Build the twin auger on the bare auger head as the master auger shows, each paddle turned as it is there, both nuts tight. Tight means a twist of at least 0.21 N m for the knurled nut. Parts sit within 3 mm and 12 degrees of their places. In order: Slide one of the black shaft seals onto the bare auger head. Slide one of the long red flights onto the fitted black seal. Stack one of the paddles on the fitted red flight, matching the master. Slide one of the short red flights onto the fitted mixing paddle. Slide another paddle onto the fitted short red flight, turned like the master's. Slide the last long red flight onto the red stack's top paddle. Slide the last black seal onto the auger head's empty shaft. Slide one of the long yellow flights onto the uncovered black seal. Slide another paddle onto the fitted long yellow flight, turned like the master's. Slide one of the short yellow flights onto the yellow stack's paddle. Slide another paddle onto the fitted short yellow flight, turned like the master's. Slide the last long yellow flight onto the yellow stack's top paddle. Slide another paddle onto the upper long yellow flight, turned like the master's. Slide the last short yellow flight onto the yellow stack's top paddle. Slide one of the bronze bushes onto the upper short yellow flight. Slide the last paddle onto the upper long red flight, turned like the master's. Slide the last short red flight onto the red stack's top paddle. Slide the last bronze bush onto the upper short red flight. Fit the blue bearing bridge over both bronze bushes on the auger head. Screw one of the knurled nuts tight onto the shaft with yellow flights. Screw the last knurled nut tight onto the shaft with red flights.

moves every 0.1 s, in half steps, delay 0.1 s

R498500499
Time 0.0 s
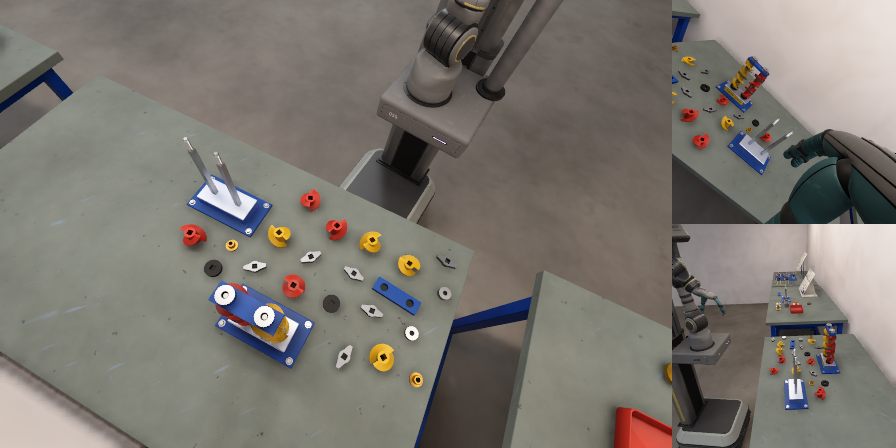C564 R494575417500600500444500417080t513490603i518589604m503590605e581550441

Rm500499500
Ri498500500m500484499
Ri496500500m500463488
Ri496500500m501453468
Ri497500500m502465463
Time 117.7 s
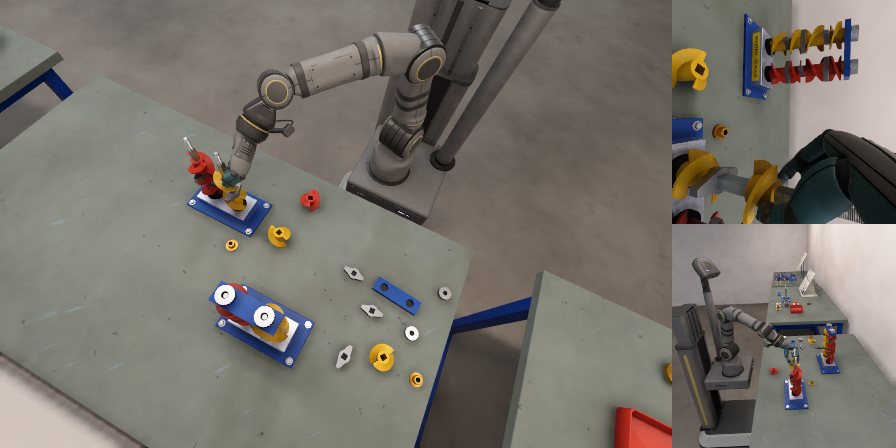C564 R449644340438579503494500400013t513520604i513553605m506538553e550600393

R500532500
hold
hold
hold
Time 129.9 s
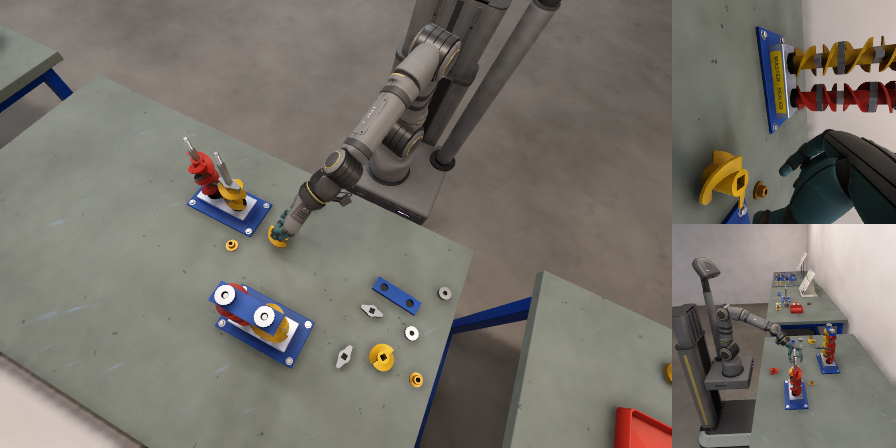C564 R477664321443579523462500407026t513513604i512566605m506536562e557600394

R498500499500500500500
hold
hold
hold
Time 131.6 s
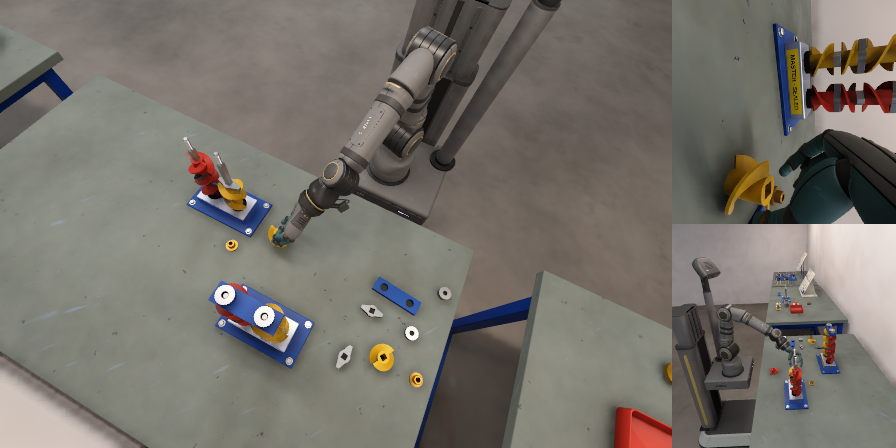C564 R477673321443579523463500407026t513513604i512566605m506536562e554600391

hold
hold
Rt500503500i500497500
Rt500505500i500495500
Rt500505500i500495500
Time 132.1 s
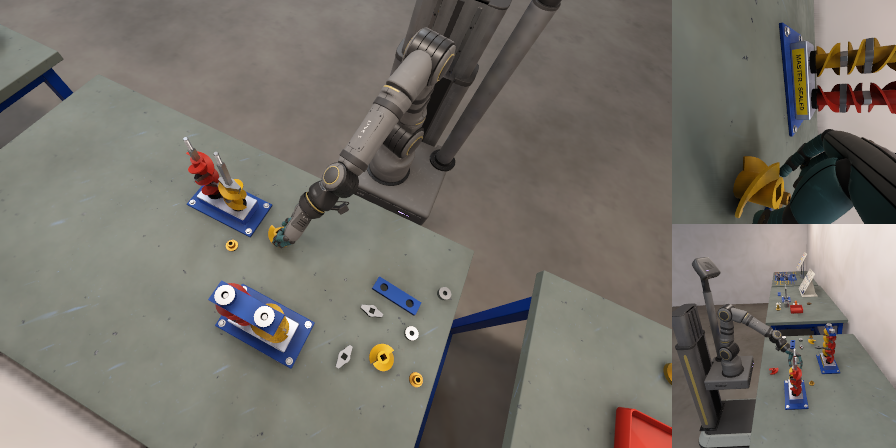C564 R477674321443579523463500407024t513514605i512565605m506536562e554600391

Rt500505500i500495500
Rt500504500i500495500
Rt500504500i500495500
Rt500504500i500495500
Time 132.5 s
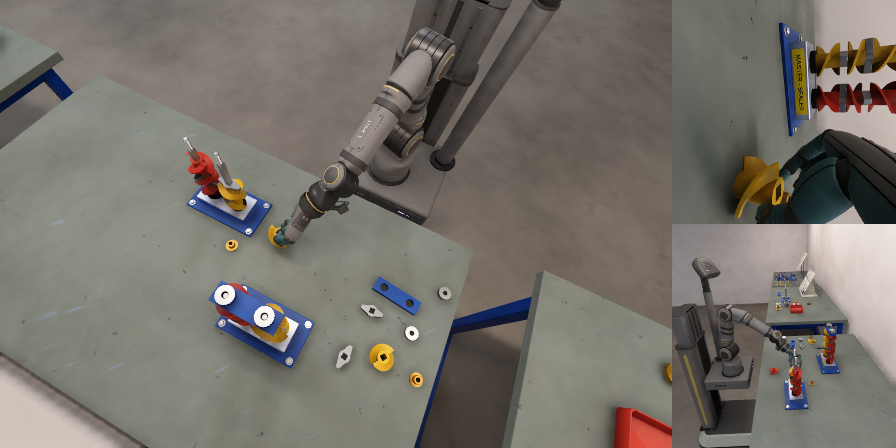C564 R477674321443579523463500407015t513519605i513559605m506536562e554600391

Rt500504500i500495500
Rt500502499i501497499
Rt500507498i501493498m500500498
Rt501511497i502489497m500500497
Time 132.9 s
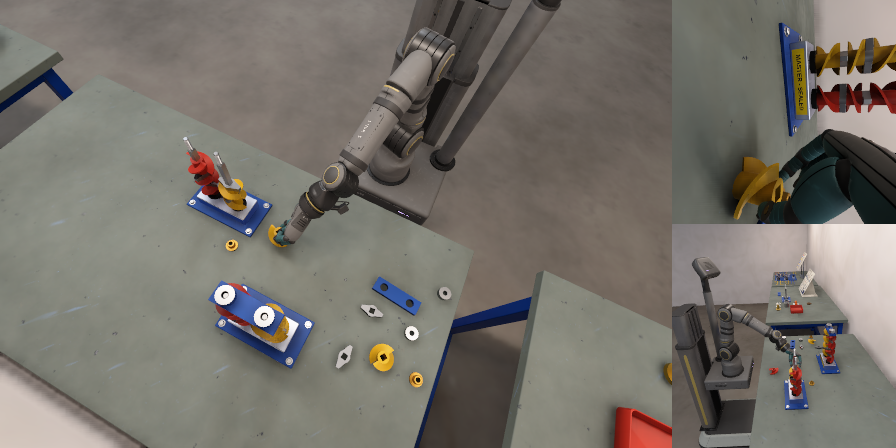C564 R477674321443579523463500407013t513521605i513556605m506536562e554600391

Rt501512497
R498496499t501512497i502488497m500500497
R498478499m500500497
R494452500
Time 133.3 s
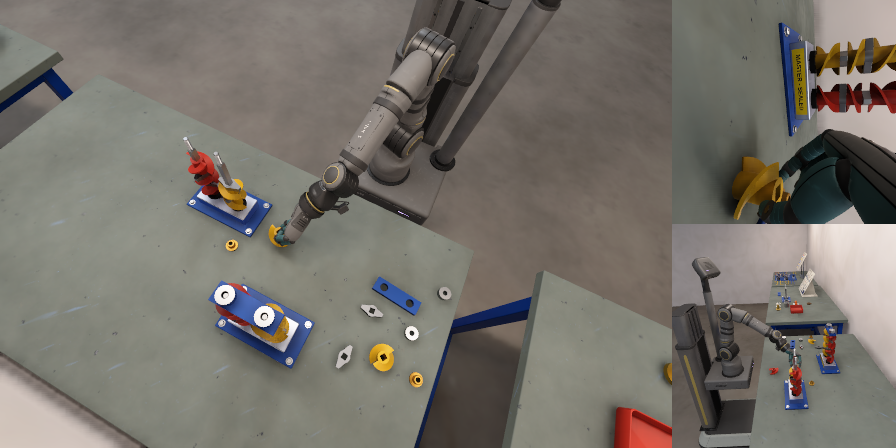C564 R477673321443579523463500407011t513522604i513556605m506536559e554600391

R484418503500498500500m500500497
R470394506500496500500
R456376510500492500500
R447368513502490501500m500500498
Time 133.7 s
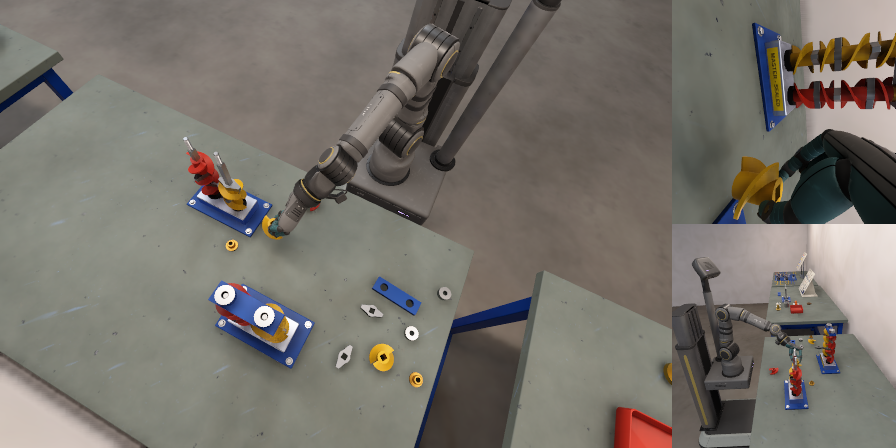C564 R474659322443579522464500407011t513522604i513555605m506536555e557600394

R443366516502486501500
R443366516500486500500
R447364517500482500500m500501499
R451364518500480500500
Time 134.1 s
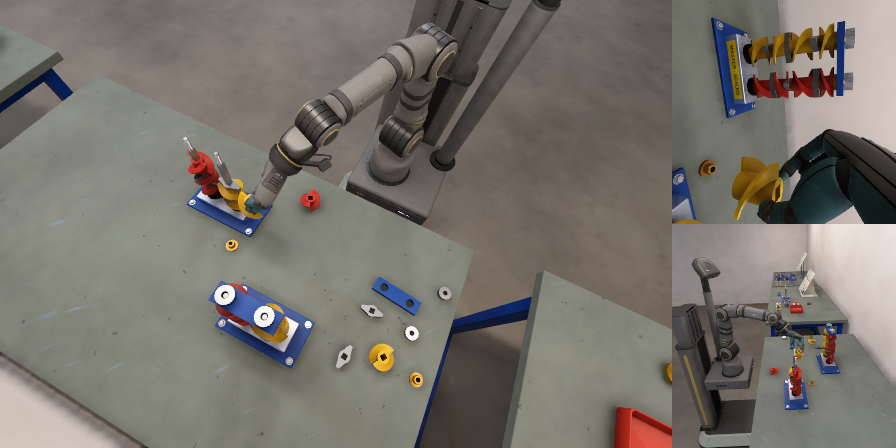C564 R464635324441579518471500404011t513522604i513555605m506536554e555600394

R457366525500476500500
R460374534499472502500
R456400557499472502500
R451436576499474502500
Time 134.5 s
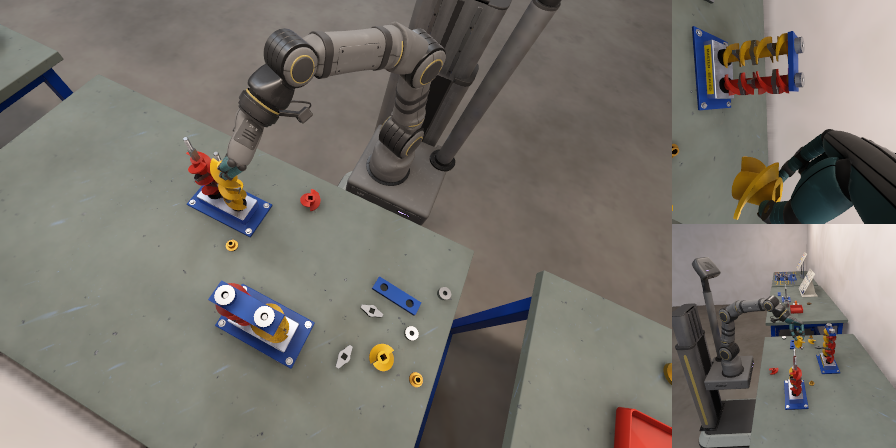C564 R457612329439579509486500401012t513522604i513555605m506537553e549601390

R458480570500482500500
R472512549
R486520521500496500500
hold
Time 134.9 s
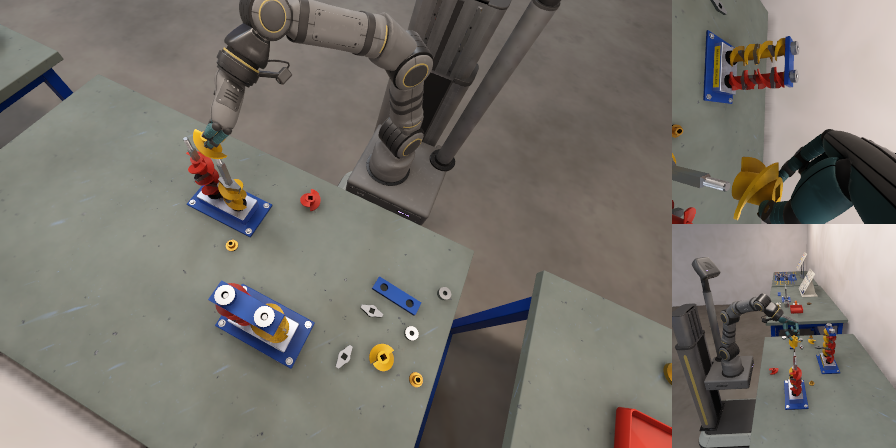C564 R450609340439579502497500400012t513522604i513555605m506537553e544602390

hold
R500500500
R500500500t502512497
R500502500
R498518499
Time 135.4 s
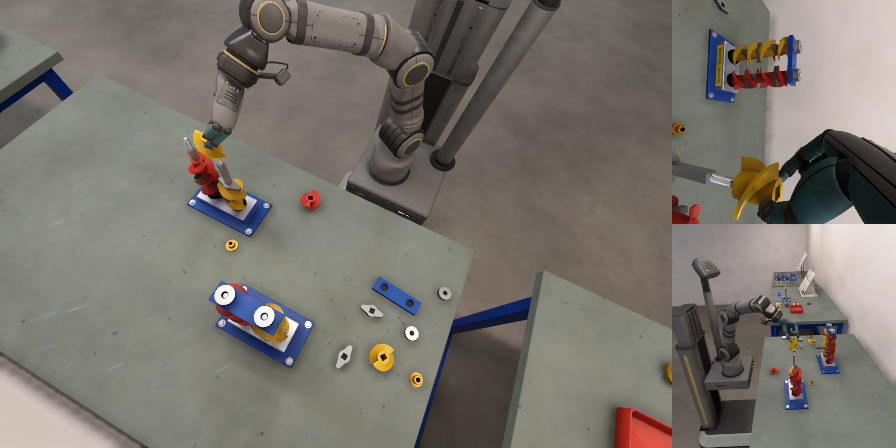C564 R450609340439579502497500400012t513522604i513555605m506537553e544602390

R498536499500498500500
R498550499
R500554500
R500558500502498501500
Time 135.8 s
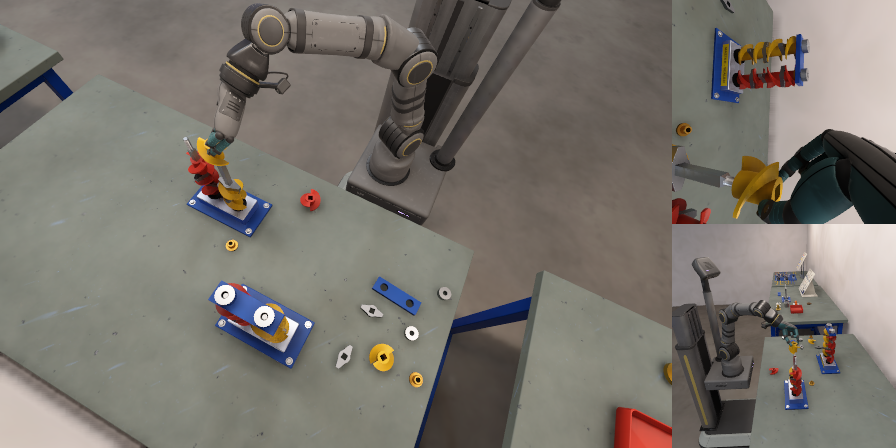C564 R449616340439579501498500400012t514522604i513555605m506537553e546601391

R501564498
R499580497
R499590497
R500584500
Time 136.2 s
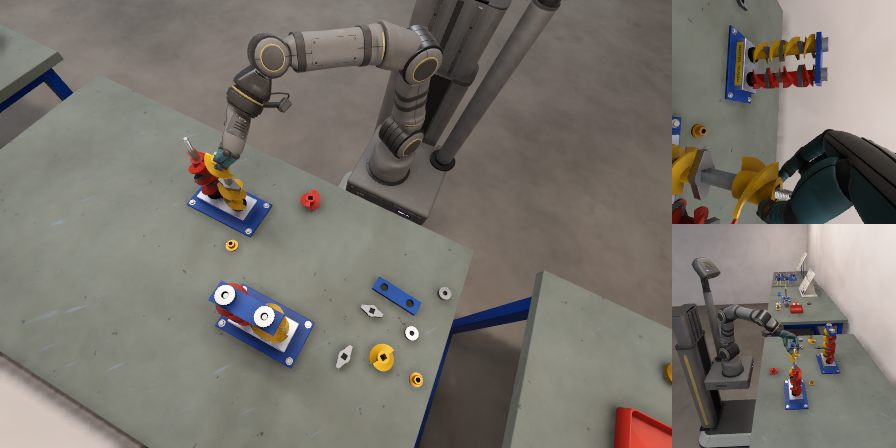C564 R449628340438579501499500400012t514522604i513555605m506537553e548601393

R500564500
R500536500
hold
hold
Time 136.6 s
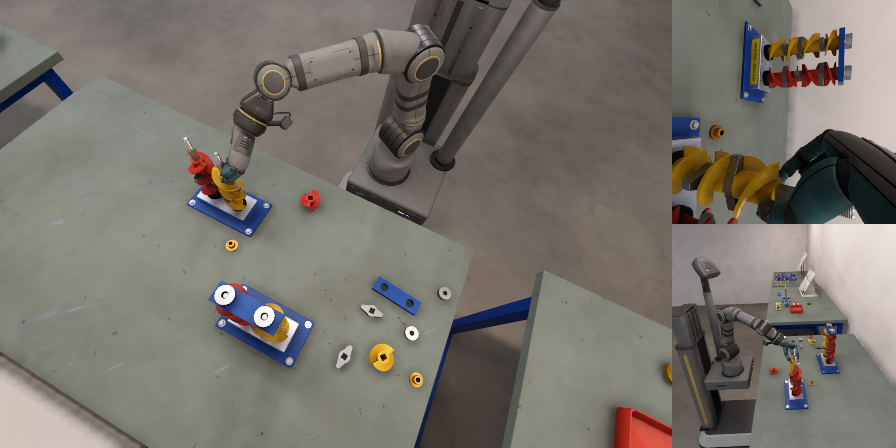C564 R449638340438579501498500400012t514522604i513555605m506537553e549600393

hold
Rt501509498i501491498
R499502497500498500500t500503499i500497499
Rt500499500i500501500
R501498498500500500500t500499500i500501500
R511482500t500499500i500502500
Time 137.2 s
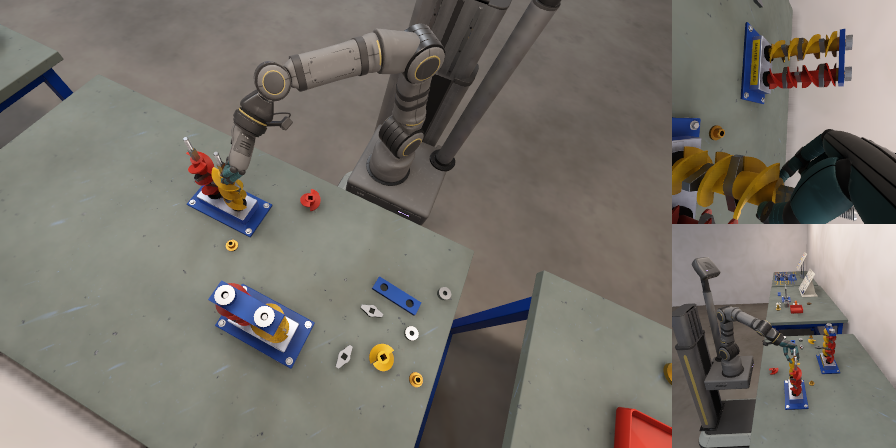C564 R450639340438578501499500400014t513520604i513557605m506537553e549600393

R528462499t500498500i500502500
R561450496499500497500t500494500i500506500m500500501
R589452488499504496500t500493500i500508500m500499505
R598464463500512487500m500499506
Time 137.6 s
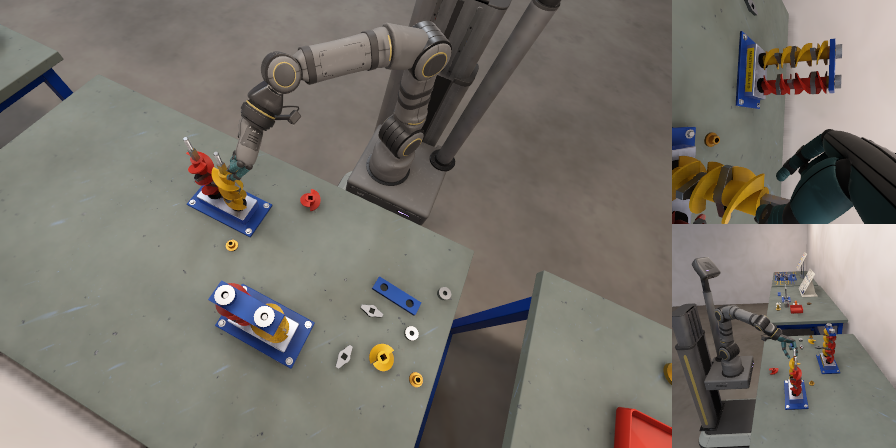C564 R456632340439579501499500400020t513516604i513561605m506537554e553600395

R590478433499522478500m500499506
R572490407496530469500m499500504
R561496395496534464500m499500503
R556500393492536463500
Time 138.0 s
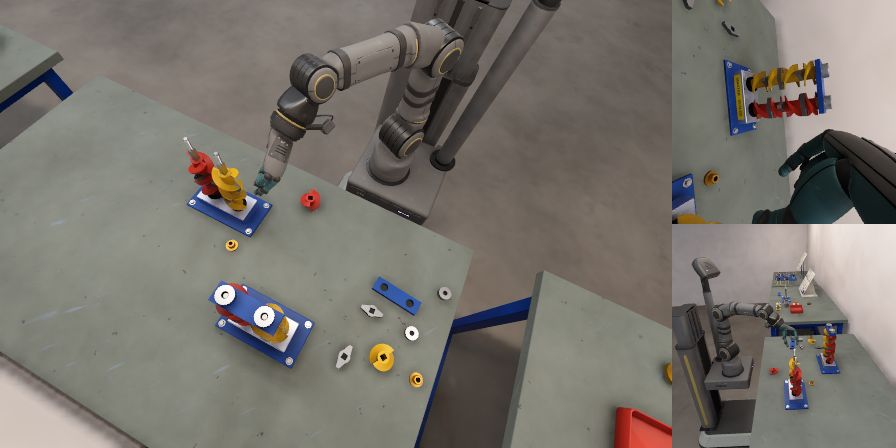C564 R473629326453588509483500402026t513512604i513566605m505536561e558600396

R554502390490536462500
R554504392487538466500
R553506394485540465500
R551510399484544469500
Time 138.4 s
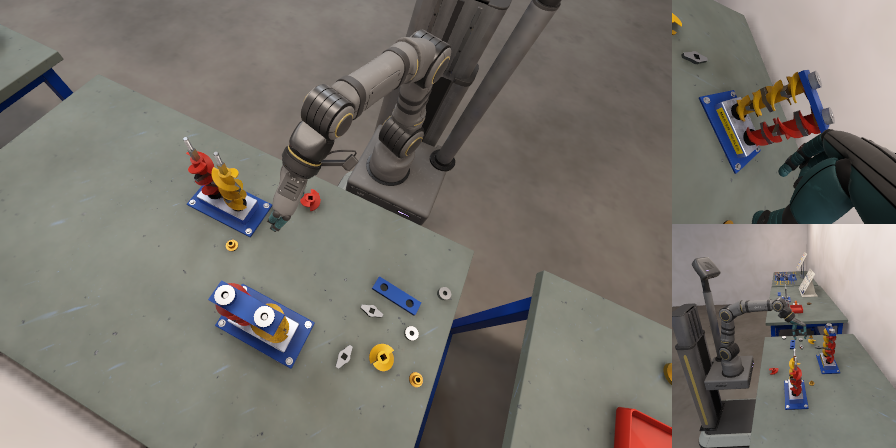C564 R484630307475596511461500408026t513512604i513566605m505536562e550601387

R548514402481548470500
R546520408480554472500
R544526414477558475500e479518452
R540532423477562477500
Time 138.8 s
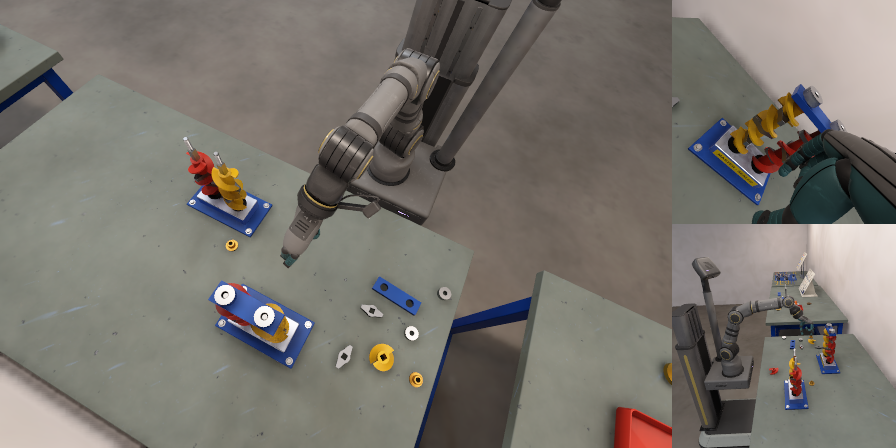C564 R492632292493600506437501422026t513512604i513566605m505536562e546603380

R535536432477566481500
R532542439478570486500
R532548448476574489500
R535554451476572491500
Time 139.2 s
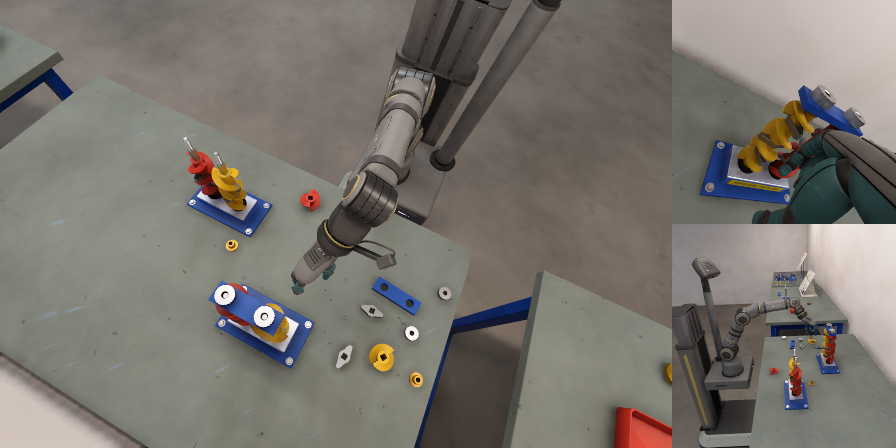C564 R500640279504599491409500459026t513512604i513566605m505536562e545607370

R538558452473570492500
R545564452472566496500
R551568452469562497500
R557572453468558501500
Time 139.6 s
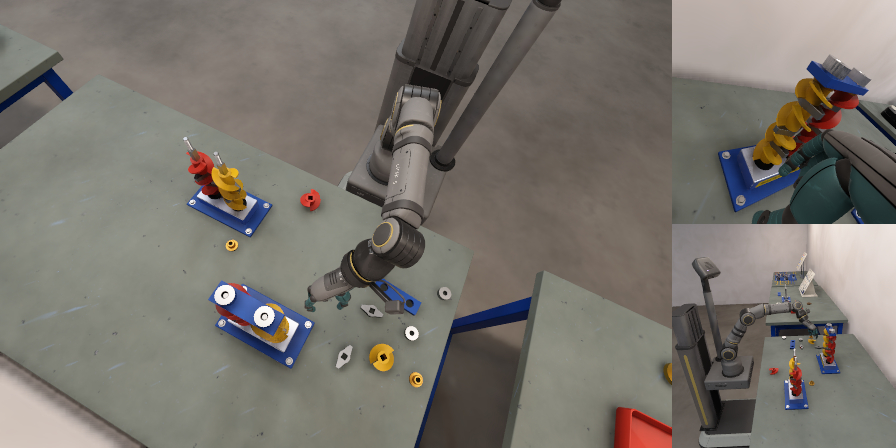C564 R506650271501597475400500494026t513512604i513566605m505536562e548610364

R560574451467554503500
R561576454468550506500
R555576458472544507500
R541568470479532505500
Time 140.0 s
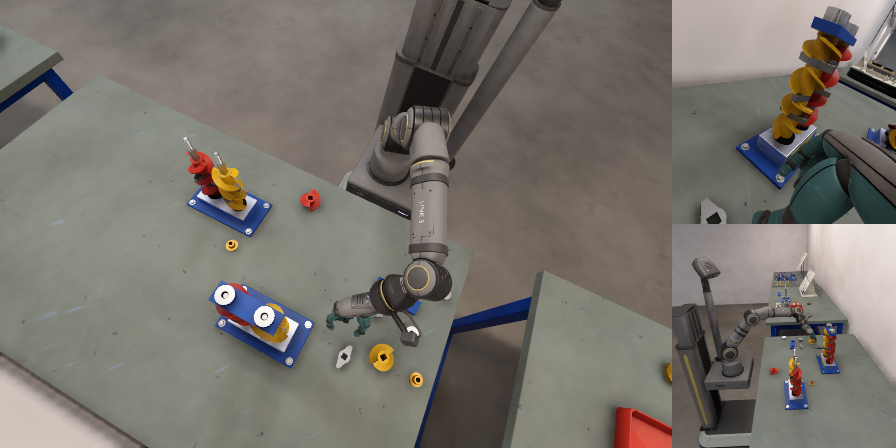C564 R516663262489590459404500526026t513512604i513566605m505536562e553615356

R523556483488520504500
R509534493
R503516499
hold
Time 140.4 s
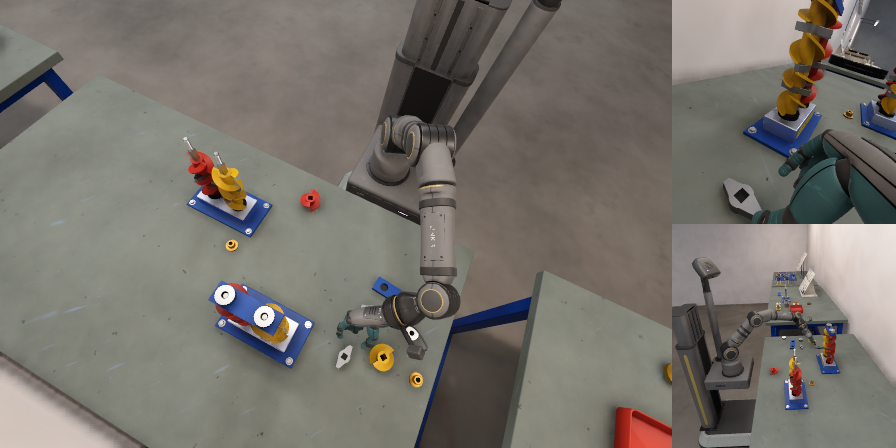C564 R521672258481587454407500538026t513512604i513566605m505536562e557620350

hold
hold
R491510484
R486520469
R481534459
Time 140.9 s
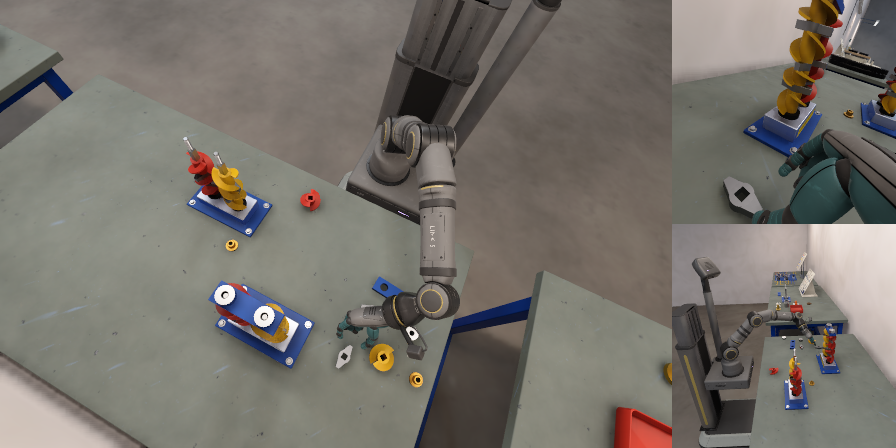C564 R520673257481587454407500538026t513512604i513566605m505536562e557623347

R483538464
R490538475
R494534487
R499522497
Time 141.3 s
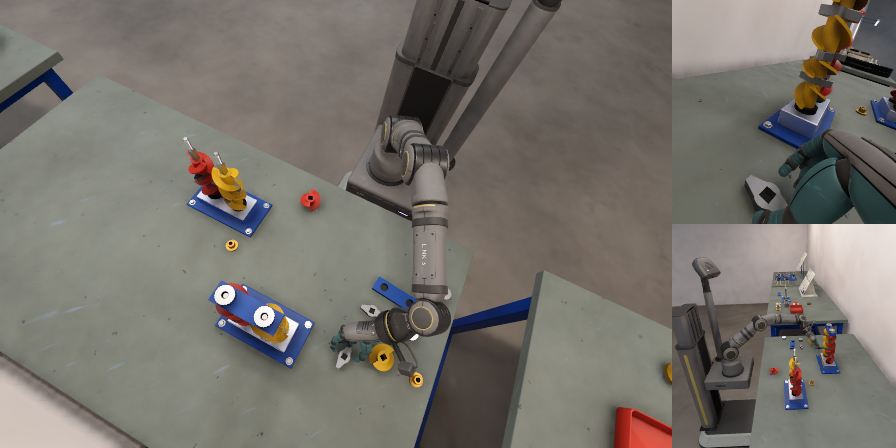C564 R518679251481587454407500538026t513512604i513566605m505536562e556629343

hold
hold
Rt499500500
hold
Rt499503500i500497500
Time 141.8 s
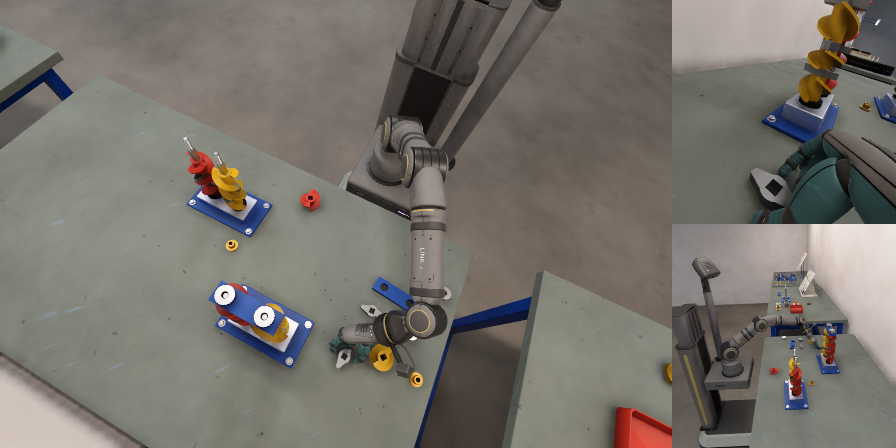C564 R518681251481587454407500538026t513512604i513566605m505536562e556629342

Rt499505500i499495500
hold
R498500499t500504500i500495500
Rt500504500i500494500
Ri500494500
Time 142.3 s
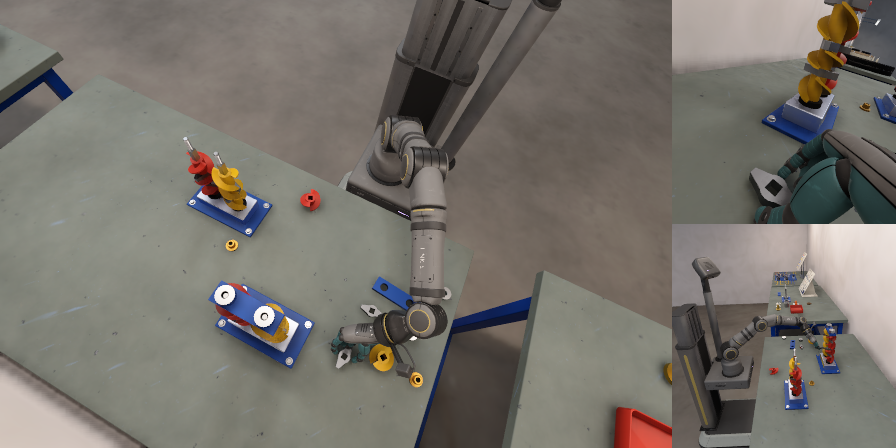C564 R518681251481587454407500538020t513516604i513562605m505536562e556629342

Rt500504500i500494500
Rt499504500i500494500
Rt499504500
Rt500502500i500495499
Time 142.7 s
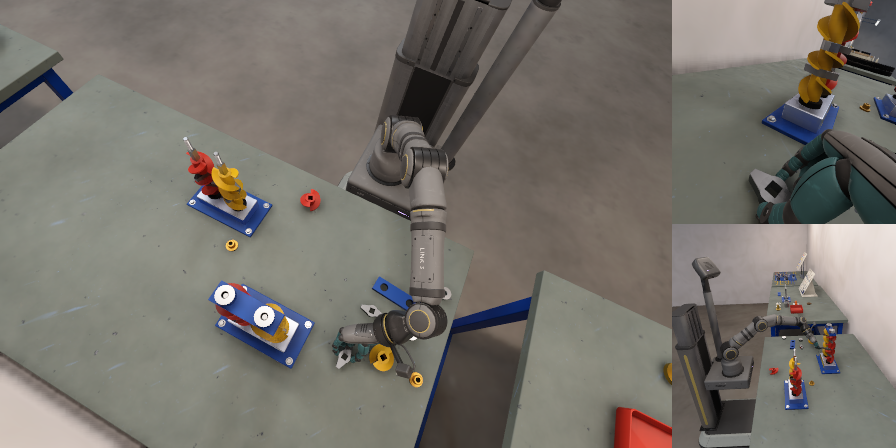C564 R517681251481587454407500538013t513520605i513557606m505536562e556630342

Rt501506498i501491497m500501499
Rt501511497i502486496m501500497
R497498501t501512497i502487496
R497478503t500508499i501492498m500500497
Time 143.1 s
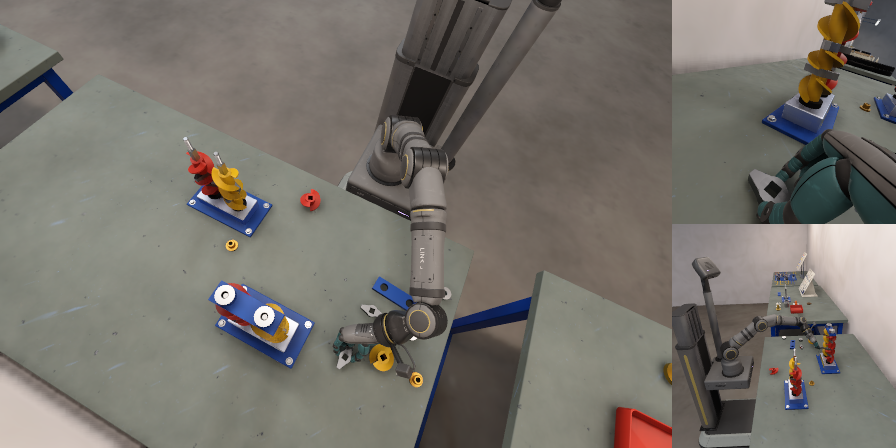C564 R518681251481587454407500537012t513521604i513555605m506536559e556630342

R493454508t500505499i500495499m500500497
R478426526498496499500
R458412551498492499500m500500498
R439408576500488500500t501506498i501494498m500501498
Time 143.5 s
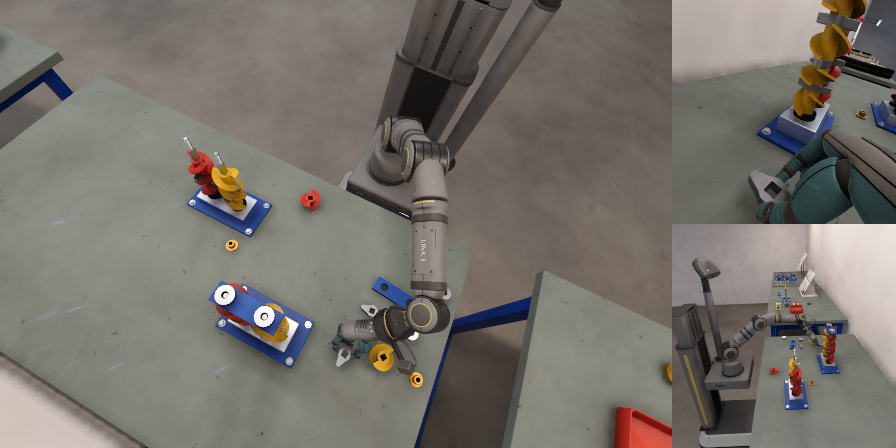C564 R516673253482587453407500536013t513520604i512555606m506536557e556627344

R430412589500486500500t501508499i501492498
R425416596502486501500t501509498i502491497m500501498
R424418598500486500500t501510498i502490497
R424418598500488500500t501511497i502489497m500500498
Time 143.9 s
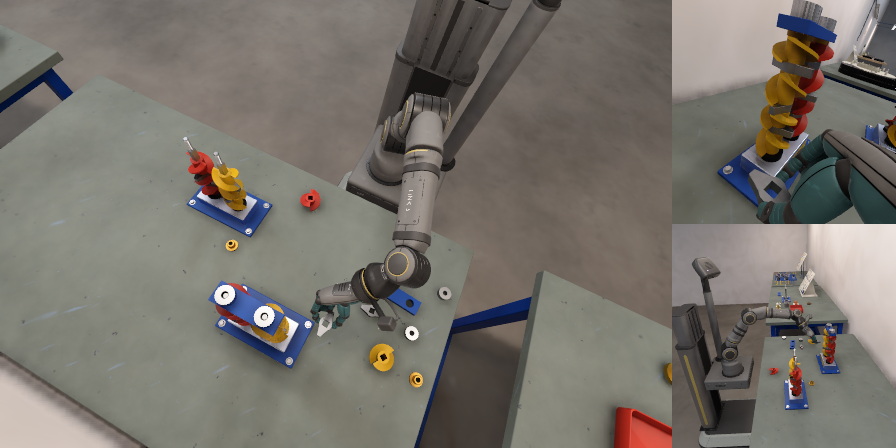C564 R504658269486586452404500528013t513520604i513555605m506538554e552611360

R422418599500488500500t501512497
R422420597503490499500
R424418598503490499500
R424418598500492500500
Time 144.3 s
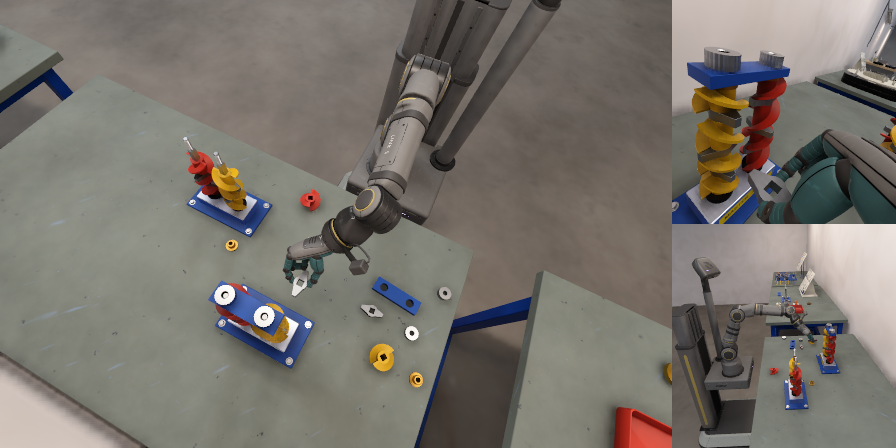C564 R490644286490586451402500521012t513521604i513555605m506537553e551603377

R424418600
R423426602500498500500
R420432605
R418440609502502501500
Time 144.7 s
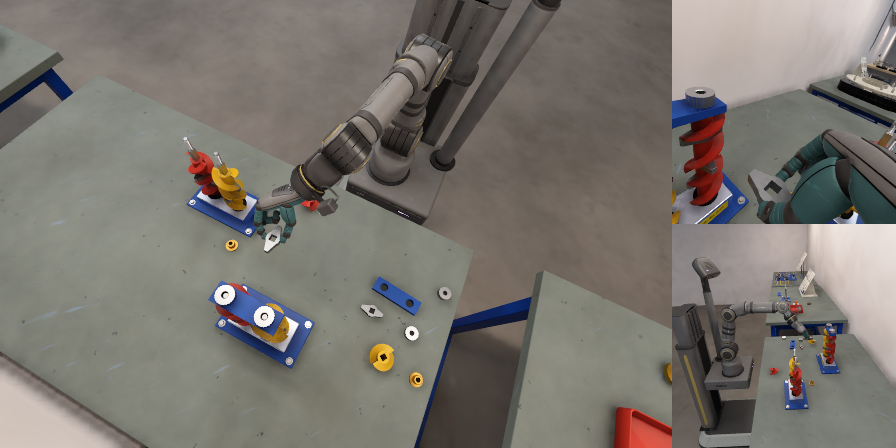C564 R477630304491586450402500518012t513521604i513555605m506537553e553601387

R416444608500504500500
R416448610500504500500
R416452610500504500500
R418456609502504501500
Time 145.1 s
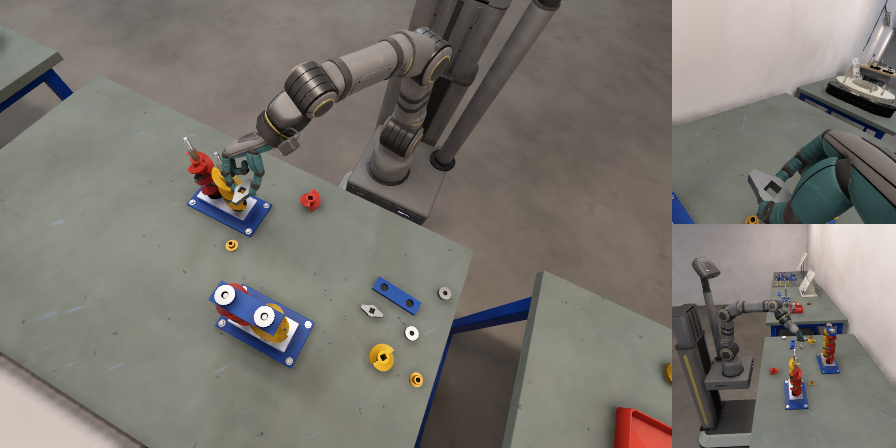C564 R462620323490586451402500520012t513521604i513555605m506537553e552600391

R424466598502504501500
R441488575
R461508550500502500500
R481514523
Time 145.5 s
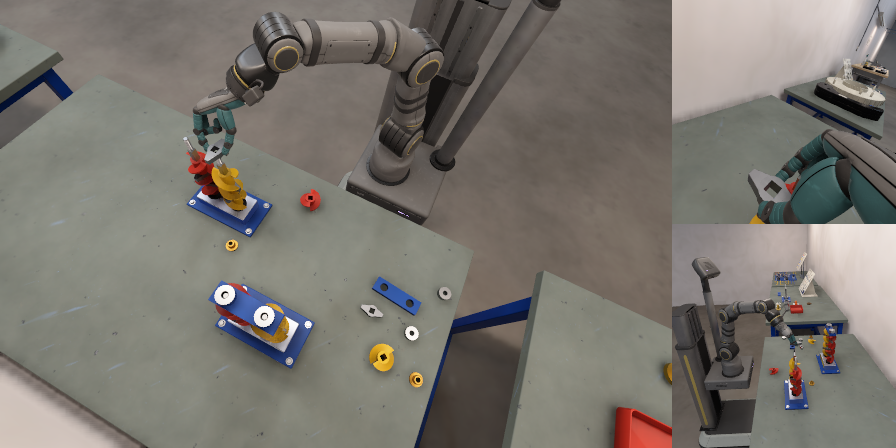C564 R449616340490587451402500521012t513521604i513555605m506537553e548601391

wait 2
R500500500
hold
R500504500
R501518498
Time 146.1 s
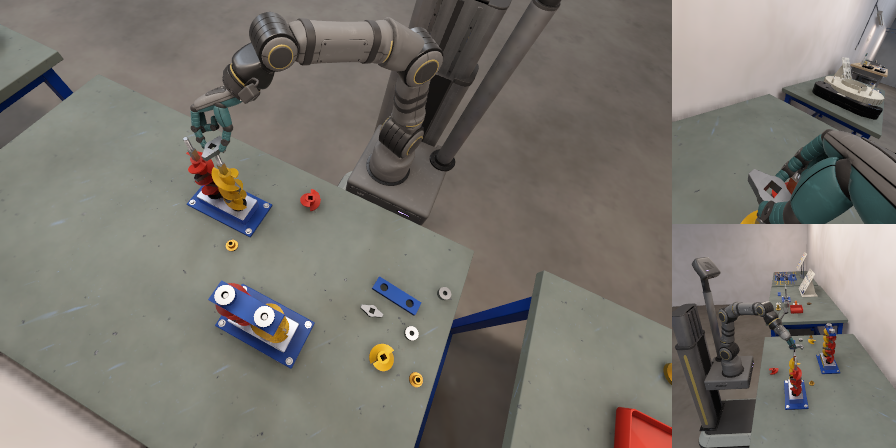C564 R448617342489587451402500522012t513521604i513555605m506537553e548601391

R501534498500502500500
R501546498
R500552500
R500556500500502500500
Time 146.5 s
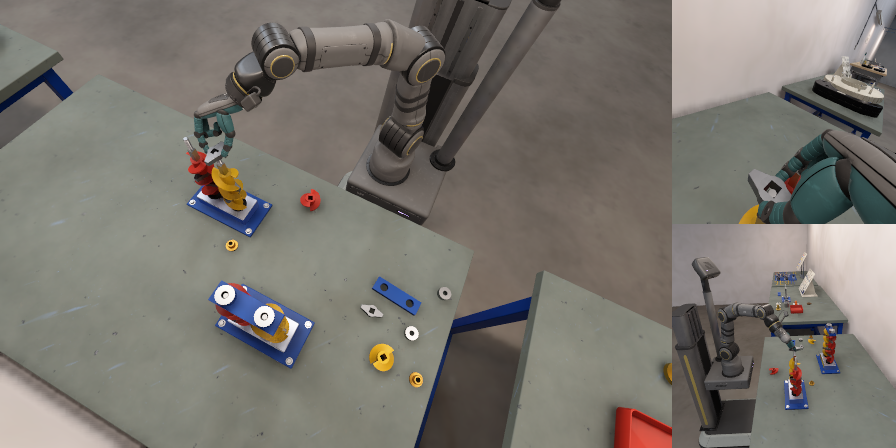C564 R449622341489587451403500523012t513521604i513555605m506537553e549600392

R499558502
R500556500500502500500
R498548499
R498530499
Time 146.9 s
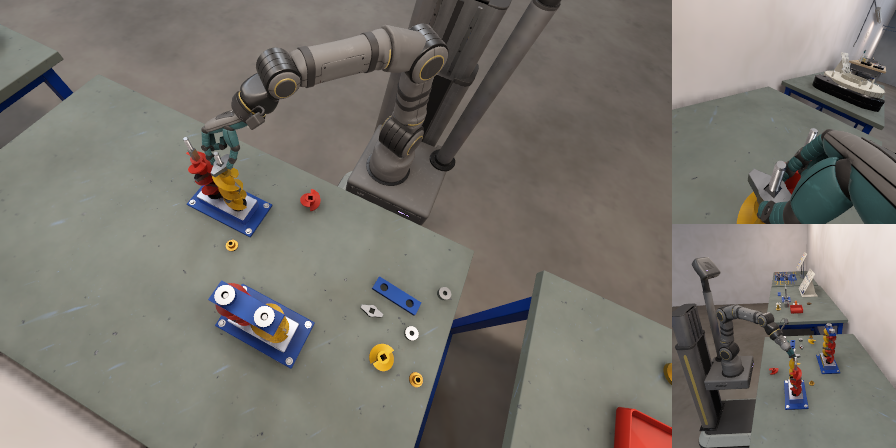C564 R449632342488587451403500524012t513521604i513555605m506537553e551600393

hold
R500502500
hold
hold
Rt502509498i501491498
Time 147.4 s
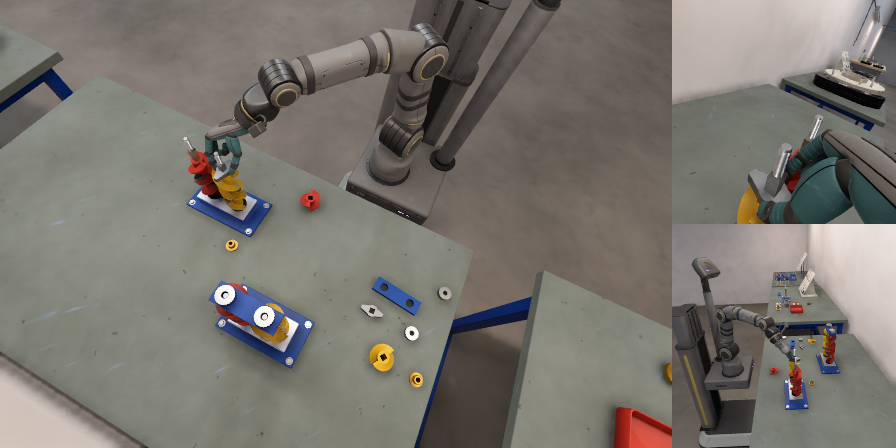C564 R449635342488587451403500524012t513521604i513555605m506537553e551600394

Rt500503499i500497499
Rt500499500i500501500
R500498500t499499500i500501500
R502482511t499498500i500502500
R507462528t500498500i500502500
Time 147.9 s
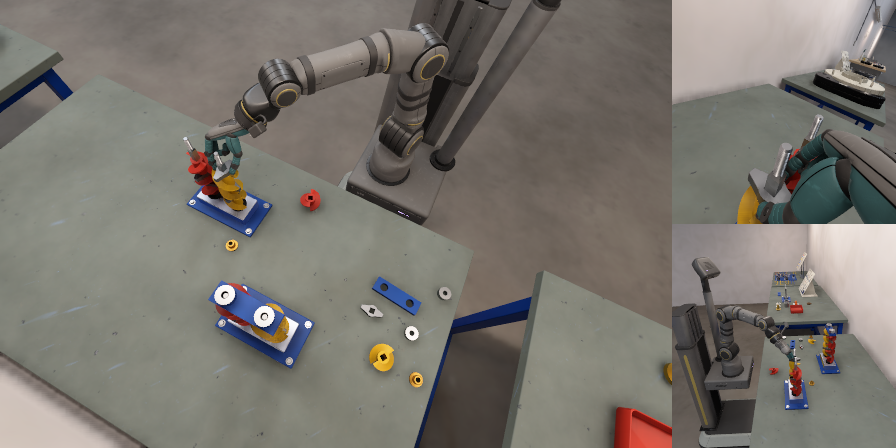C564 R449635342488587451403500524015t513520604i513557605m506537553e551600394

R517446559500498500500t500494500i500506500m500500501
R530440577504494499500t500494500i500508500m500499505
R551438548511482498500m500498506
R568438495520470497500m500499506
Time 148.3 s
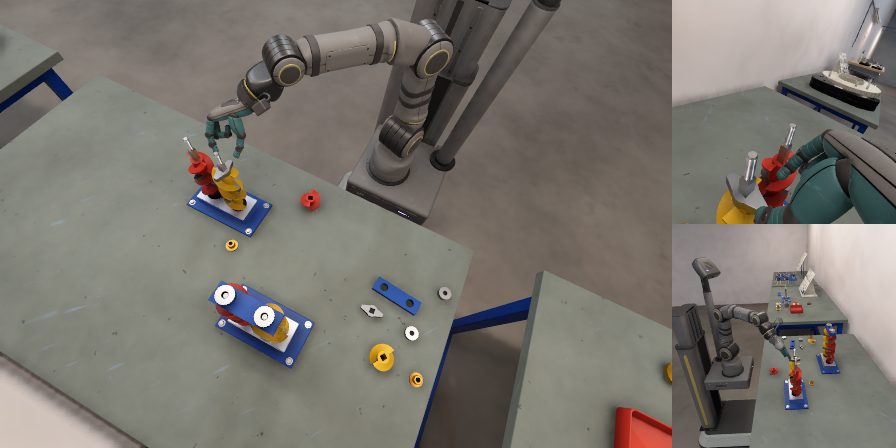C564 R451628350489587452403500523022t513515604i513562606m506537554e555600398

R577452447527454497500m500500505
R575468427530444498500
R572492424528438499500
R567508426526434503500
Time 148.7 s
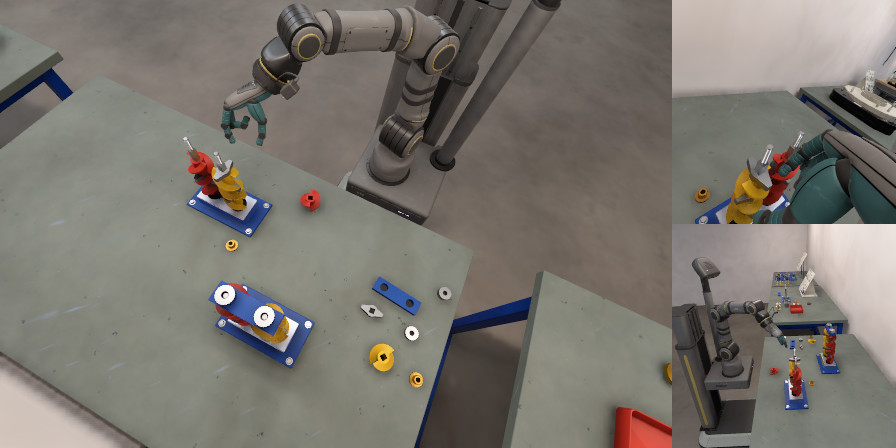C564 R464619346500593463400499499025t513513604i513566605m506536561e558600400

R564522429523430506500
R561532431521428507500
R560538428520430509500
R561540426519432511500
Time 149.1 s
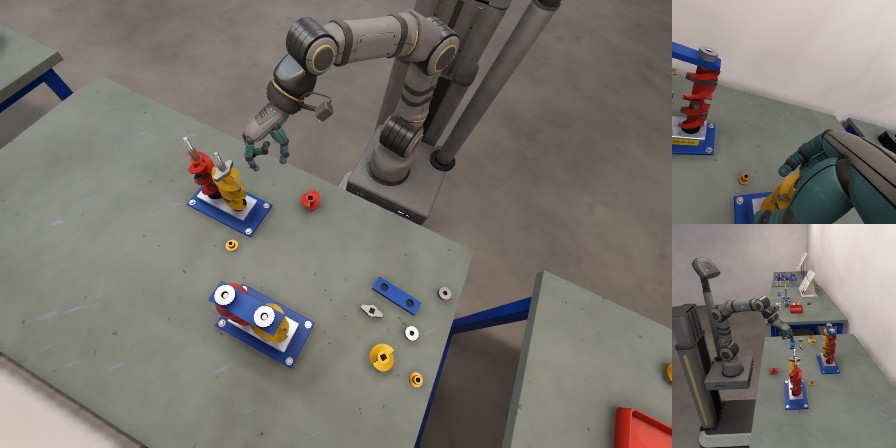C564 R476622334508598480409499458025t513513604i513566605m506536562e557600399

R561540424519434513500
R562540422518434515500
R561542418515436518500
R562540416512438519500
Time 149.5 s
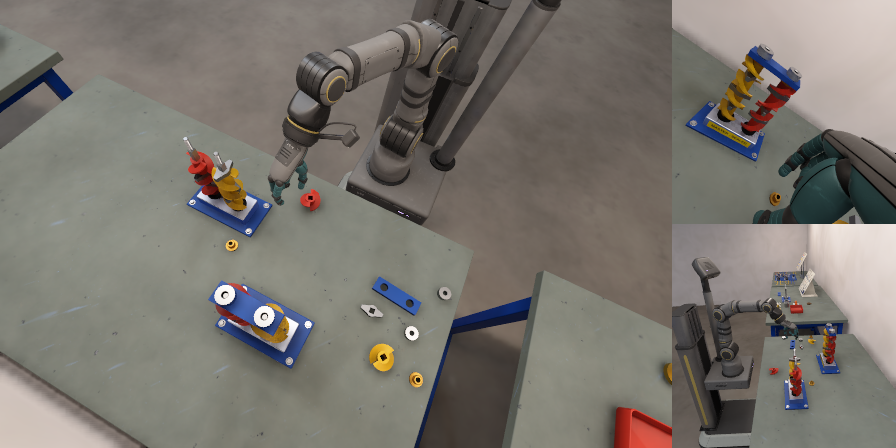C564 R489630320504600497437500422025t513513604i513566605m506536562e556600396

R563540414512440521500
R565540415509440522500
R565542415506440524500
R564542417505440523500
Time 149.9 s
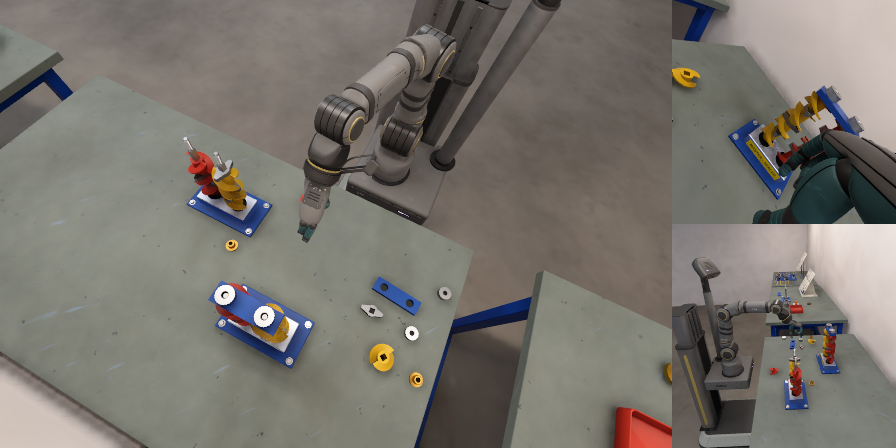C564 R498636307493600503466500406025t513513604i513566605m506536562e555600393

R562540416502440524500
R562540416499440525500
R562540416497440526500
R564542417495440526500
